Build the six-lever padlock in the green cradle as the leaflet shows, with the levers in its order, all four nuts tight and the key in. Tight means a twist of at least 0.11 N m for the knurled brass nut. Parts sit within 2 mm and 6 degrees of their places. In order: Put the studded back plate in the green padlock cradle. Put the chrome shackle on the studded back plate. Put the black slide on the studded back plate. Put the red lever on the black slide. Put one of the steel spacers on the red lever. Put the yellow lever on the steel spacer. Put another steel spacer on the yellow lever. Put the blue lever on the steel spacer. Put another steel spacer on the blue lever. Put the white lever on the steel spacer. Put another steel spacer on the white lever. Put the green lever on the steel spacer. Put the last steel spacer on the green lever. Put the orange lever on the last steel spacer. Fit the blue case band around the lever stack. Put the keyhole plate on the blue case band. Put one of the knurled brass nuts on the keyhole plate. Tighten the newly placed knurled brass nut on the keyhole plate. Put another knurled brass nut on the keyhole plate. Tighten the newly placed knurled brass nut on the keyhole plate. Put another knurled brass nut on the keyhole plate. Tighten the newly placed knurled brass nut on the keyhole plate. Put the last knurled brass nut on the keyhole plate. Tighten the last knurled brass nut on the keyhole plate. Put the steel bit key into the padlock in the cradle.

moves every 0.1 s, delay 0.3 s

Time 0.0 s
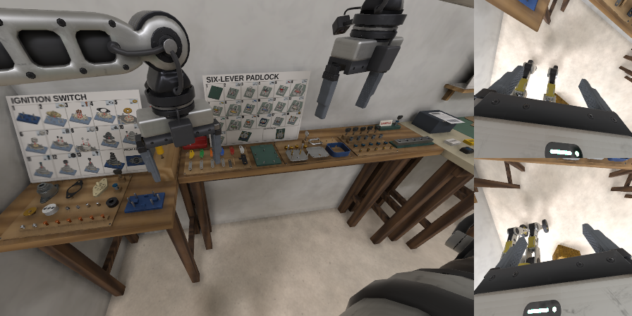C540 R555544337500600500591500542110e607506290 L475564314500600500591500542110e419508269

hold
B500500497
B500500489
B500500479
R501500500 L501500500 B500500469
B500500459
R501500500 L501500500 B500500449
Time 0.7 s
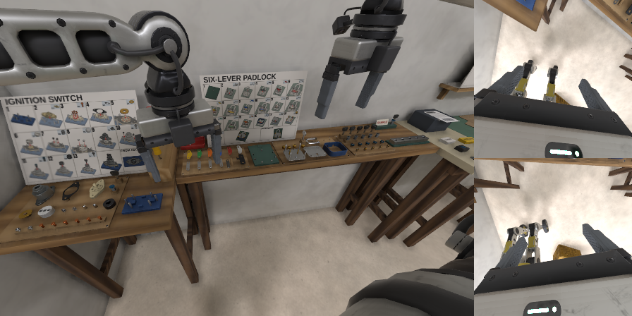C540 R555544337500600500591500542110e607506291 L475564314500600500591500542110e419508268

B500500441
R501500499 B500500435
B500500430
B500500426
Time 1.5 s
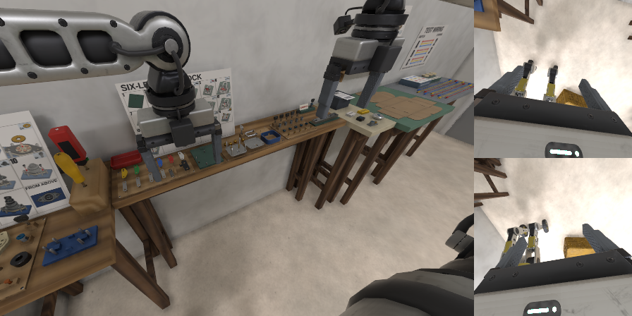C540 R556544337500600500591500542110e605507293 L475564314500600500591500542110e418508267

R500500500 B500500426
B500500430
B500500437
L499500500 B500500444
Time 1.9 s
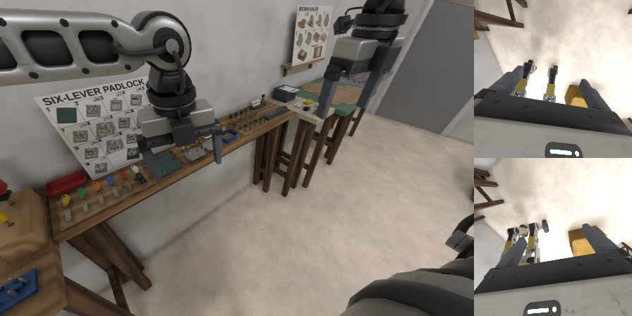C540 R556544337500600500591500542110e605507293 L476564315500600500591500542110e418508267

B500500452
B500500461
R499500500 B500500471
L499500500 B500500481
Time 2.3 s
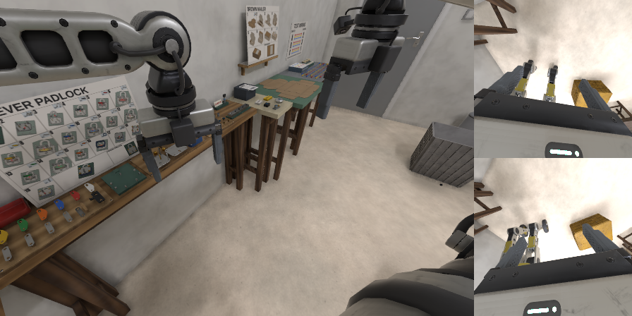C540 R556544337500600500591500542110e606507292 L475564315500600500591500542110e418508268

B500500491
R499500501 L499500500 B505500498
B515500500
B528500500
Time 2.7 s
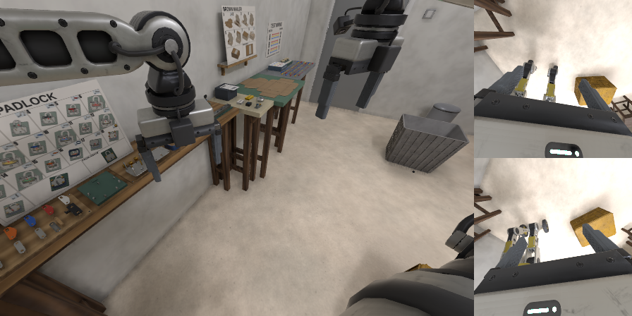C540 R556544337500600500591500542110e607507291 L475564315500600500591500542110e419508269

R499501502 B540500500
B550500500
B557500500
B562500500
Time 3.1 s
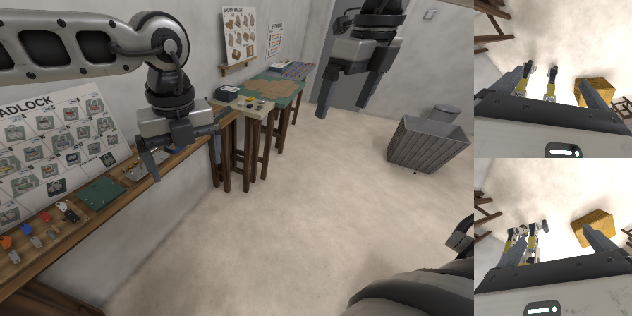C540 R555544337500600500591500542110e608506289 L475564315500600500591500542110e420508267

B563500500
B561500500
B557500500
B551500500
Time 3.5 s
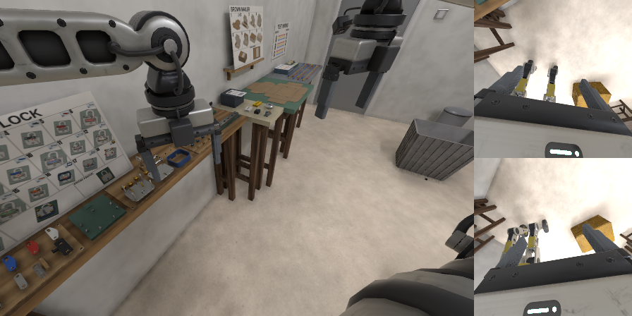C540 R555544337500600500591500542110e609506287 L475564315500600500591500542110e420508266

B542500500
B531500500
B519500500
B507500501
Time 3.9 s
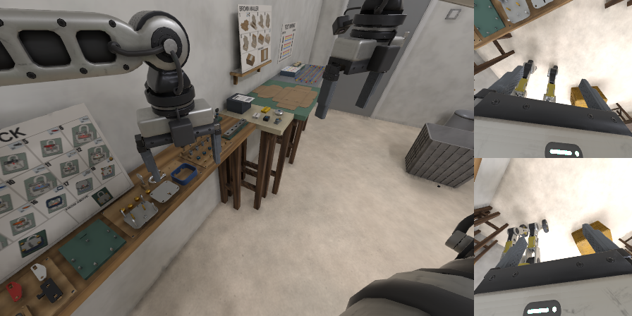C540 R555544337500600500591500542110e608506288 L475565314500600500591500542110e420508267

B500500508
B499500521
B500500536
R498500501 L498500501 B500500548
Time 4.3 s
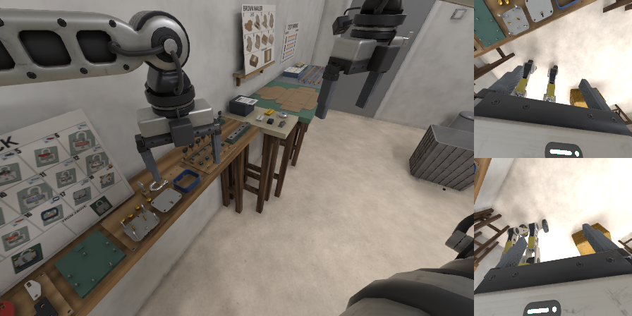C540 R555544337500600500591500542110e607506290 L475565314500600500591500542110e419508269

B500500558
R499499500 L499500499 B501500566
R499500501 B501500571
B500500572
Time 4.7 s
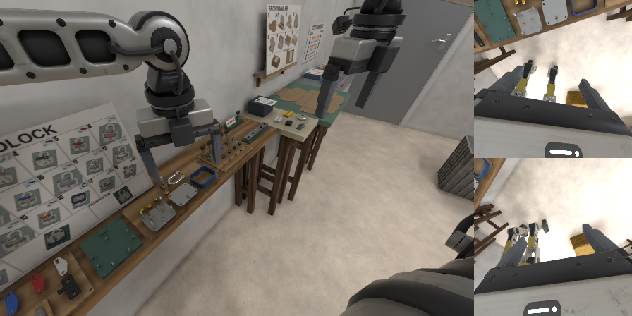C540 R555544337500600500591500542110e609506288 L475564315500600500591500542110e420508271

B500500571
B500500567
B500500560
B500500550
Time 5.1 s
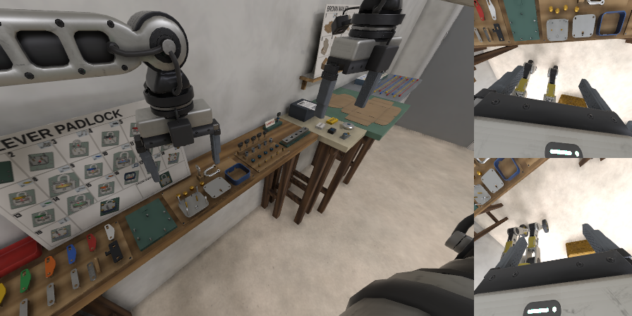C540 R555544337500600500591500542110e609506288 L475565314500600500591500542110e420508271

R501500499 B500500538
B500500524
L501500500 B500500510
R502500500 L502500500
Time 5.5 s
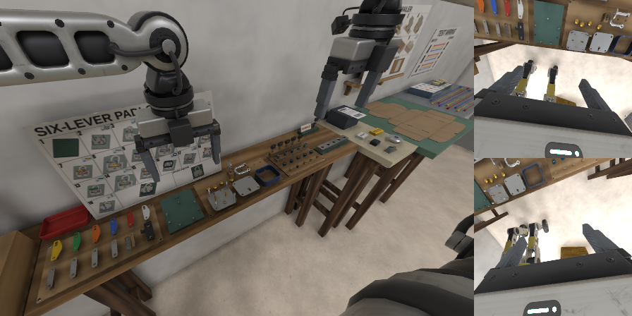C540 R555544337500600500591500542110e608506289 L475565314500600500591500542110e420508270

hold
hold
hold
R501509498 L495508500500493500460
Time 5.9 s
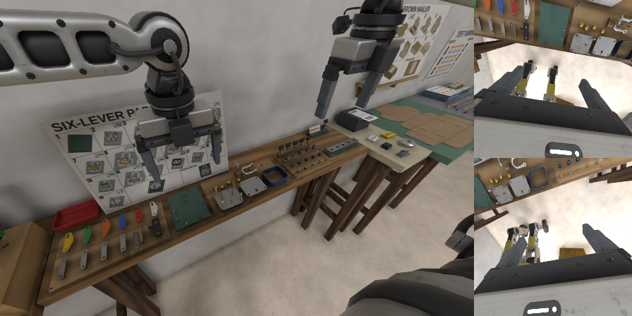C540 R555544337500600500591500542110e607506290 L475565314500600500591500542110e419508269

R503520495 L489517499500484500460
R504533491 L482528499500473500471
R505544488 L476537500500464500500
R506553486 L472543499500458500500
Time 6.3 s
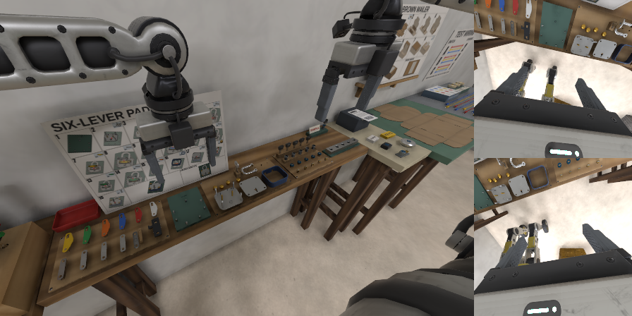C540 R556546337500600500591500542110e608507290 L474567314500600500587500549080e418508269

R507558486 L470546499500455500500
R506560485500499500500e506570490 L469547499500454500500e484514494
R504555486e503557485 L471544499500457500500
R503533491e500534489 L482527499500473500500
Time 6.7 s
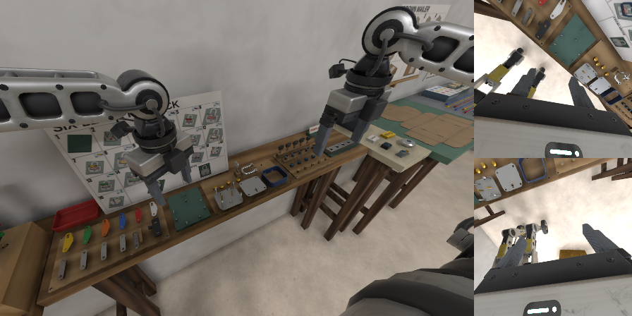C540 R558567331500600500591500542110e613524289 L463584314500600500548500588066e411514267

R501511497e498519496
Re496512501
R495508499500500500477e497507502 L496507499500494500500
R484524498e497498506 L487522499500480500500
